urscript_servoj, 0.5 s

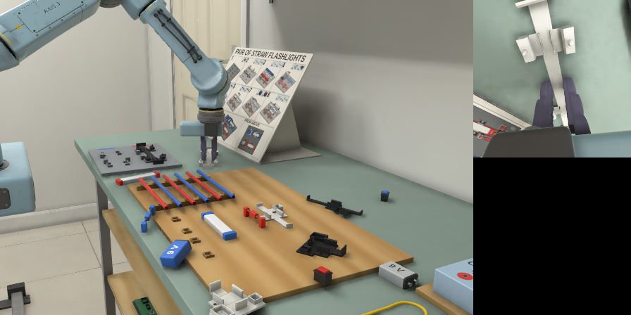R joints -18 54 -31 96 26 48 69, 608 -14 13, 0 0 -100, -91 41 0, 13. Torso joints 526. Base. Camera 155 -1092 333, 42 87 -27, 90 -44 0
servoj([-0.3226, 0.9416, -0.5370, 1.6783, 0.4619, 0.8351, 1.2122])
rq_move(208)
set_torso([0.526])
set_base([0.000, 0.000, 0.0000])

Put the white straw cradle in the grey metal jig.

servoj([-0.3363, 0.9041, -0.5527, 1.6927, 0.4325, 0.8613, 1.2106])
rq_move(255)
